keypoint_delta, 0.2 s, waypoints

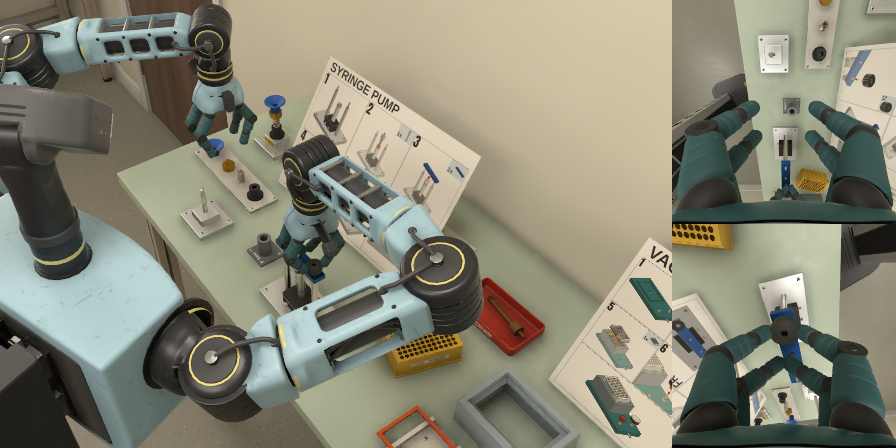R -41 904 839, -4 100 8, -92 0 -40, 21, tips 19 -18 131, 19 19 131, -19 6 126, -19 -6 127. L -204 819 1051, -2 100 2, 82 1 58, 49, tips 19 33 131, 19 -33 131, -19 -33 131, -19 33 131. Base. Camera 1069, 0 70 71, 100 0 0

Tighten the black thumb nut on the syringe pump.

R505500500500499480525499524t500513495i500479491m500494497r500505498 L500500500504500502497500497t500501500i500500500m500499500r500501500 B500500500
